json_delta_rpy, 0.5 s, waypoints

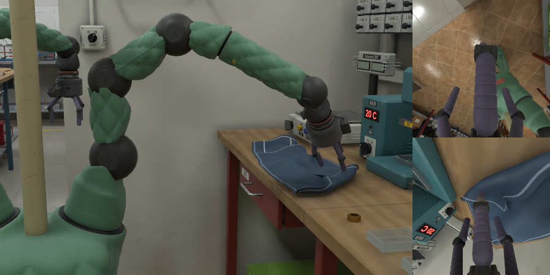R 32 -762 938, 39 -47 -79, -50 61 -62, 60. L 492 -49 974, 0 0 -100, 0 -100 0, 102. Camera -1183 -184 1269, 96 -18 -21, -18 -98 1

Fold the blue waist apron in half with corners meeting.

{"right": {"position": {"x": -4.0, "y": 0.2, "z": -15.6}, "rotation": {"roll": -0.4, "pitch": 0.2, "yaw": 1.5}}, "left": {"position": {"x": 0.3, "y": 0.3, "z": -0.1}}}
